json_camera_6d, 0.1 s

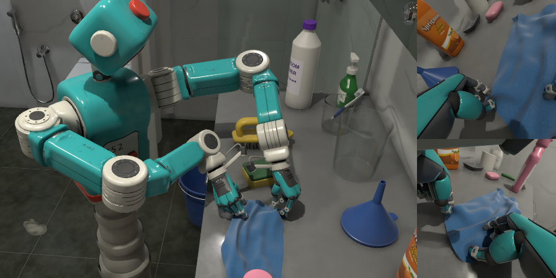R 78 152 896, 55 66 51, 5 58 -81, 19, tips 11 11 82, 10 51 83, 4 29 49, -7 27 44, -14 26 39. L 150 153 888, -25 85 47, -71 -49 51, 0, tips 8 -27 80, 12 -37 81, 4 -29 42, -6 -28 37, -14 -28 34. Camera 654, 1 -82 -58
{"right": {"position": [0.078, 0.152, 0.896], "rotation": [0.836, -0.470, -0.284, 0.051, 0.581, -0.812], "gripper": 0.019, "thumb": [0.011, 0.011, 0.082], "index": [0.010, 0.051, 0.083], "middle": [0.004, 0.029, 0.049], "ring": [-0.007, 0.027, 0.044], "little": [-0.014, 0.026, 0.039]}, "left": {"position": [0.150, 0.153, 0.888], "rotation": [-0.664, 0.207, -0.719, -0.706, -0.489, 0.512], "gripper": 0.000, "thumb": [0.008, -0.027, 0.080], "index": [0.012, -0.037, 0.081], "middle": [0.004, -0.029, 0.042], "ring": [-0.006, -0.028, 0.037], "little": [-0.014, -0.028, 0.034]}}

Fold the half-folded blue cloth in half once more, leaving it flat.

{"right": {"position": [0.077, 0.156, 0.900], "rotation": [0.836, -0.470, -0.282, 0.052, 0.580, -0.813], "gripper": 0.019, "thumb": [0.010, 0.011, 0.082], "index": [0.010, 0.051, 0.083], "middle": [0.004, 0.029, 0.049], "ring": [-0.007, 0.027, 0.043], "little": [-0.014, 0.026, 0.039]}, "left": {"position": [0.149, 0.153, 0.888], "rotation": [-0.664, 0.206, -0.719, -0.706, -0.489, 0.512], "gripper": 0.000, "thumb": [0.011, -0.034, 0.077], "index": [0.013, -0.029, 0.077], "middle": [0.004, -0.030, 0.042], "ring": [-0.006, -0.028, 0.037], "little": [-0.014, -0.028, 0.034]}}
